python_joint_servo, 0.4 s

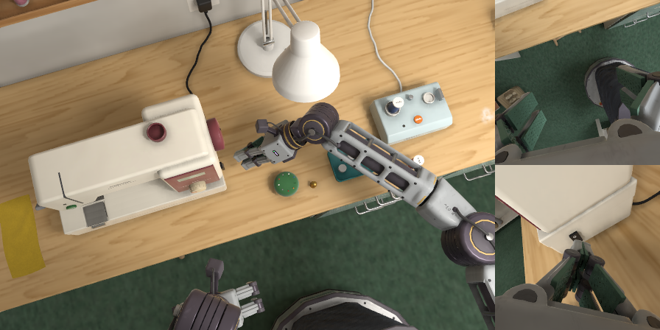R joints 86 6 -86 45 -54 61 -14, 733 136 79, 1 75 -67, 67 -50 -54, 0. L joints -9 132 37 110 137 -94 39, 430 270 323, 0 0 -100, 0 -100 0, 112. Torso joints 145. Camera 495 183 1201, 19 -4 -98, -29 -96 -2
right.servo_j([1.508, 0.104, -1.501, 0.778, -0.949, 1.072, -0.250])
right.gripper.move(0.000)
left.servo_j([-0.152, 2.310, 0.644, 1.918, 2.397, -1.641, 0.686])
left.gripper.move(0.112)
torso.move(0.145)

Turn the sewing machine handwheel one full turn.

right.servo_j([1.493, 0.103, -1.442, 0.715, -0.848, 1.130, -0.092])
right.gripper.move(0.018)
